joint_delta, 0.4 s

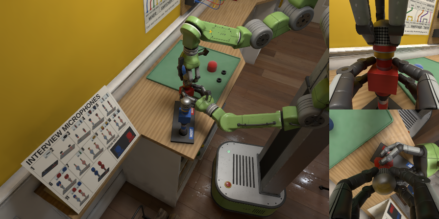R joints -28 1 56 54 123 144 22, 486 21 224, 0 0 -100, -64 77 0, 19, tips 19 -17 145, 18 18 145, -18 18 145, -18 -17 146. L joints -4 -28 24 71 131 -49 -23, 482 23 159, 77 -64 0, -64 -77 0, 30, tips 18 22 147, 18 -23 148, -18 -34 146, -18 35 146. Torso joints 847. Base. Camera 435 830 946, 12 -64 -76, -98 -20 0

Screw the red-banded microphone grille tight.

R500500502499498503500485t499517492i502475489m502474487r502524490 L500500500500501501499551t500528500i500473499m500475501r500525501 B500500500
